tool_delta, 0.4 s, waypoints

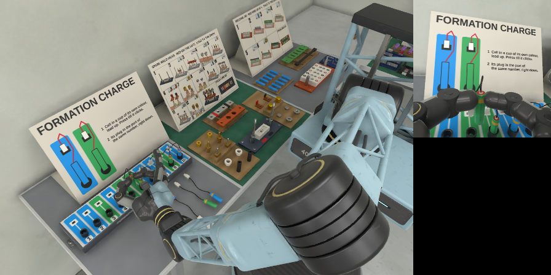R -223 756 593, -61 9 79, 78 -8 62, 6, tips 0 -17 158, 30 100 173, 0 12 160, -30 100 173. Base. Camera 915, 0 70 71, 100 -1 0

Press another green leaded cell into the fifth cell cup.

R482495523489509510494t500503498i500500500m500496498r500500500 B500500500
